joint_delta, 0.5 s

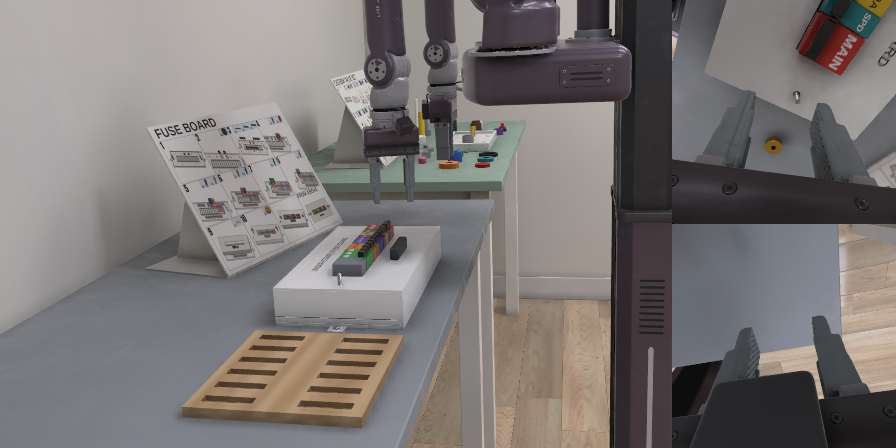R joints 50 41 27 111 -37 0 -12, 251 -419 124, -1 1 -100, -1 -100 -1, 48. L joints -34 29 48 105 15 -1 -54, 282 39 121, 0 1 -100, 96 29 0, 48. Torso joints 851. Base. Camera -21 1541 427, 26 -94 -22, -97 -25 -6

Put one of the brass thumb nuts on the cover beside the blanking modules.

R414691186611567507523500 L470573398519558507543500 B500500500
